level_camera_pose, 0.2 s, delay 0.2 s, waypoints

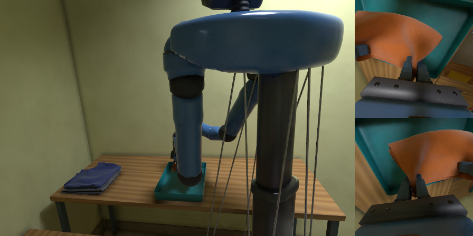R -11 604 1309, -17 96 -22, -12 -24 -96, 18. L -35 605 1155, -10 96 26, -18 24 -95, 16. Base. Camera 746, -2 25 97, 100 7 0
R497651577483596478488476404018 L491651539490596526482524405016 B500500500

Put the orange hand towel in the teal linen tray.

R497652577482596478487476404015 L491653539491596526480524405014 B500501500
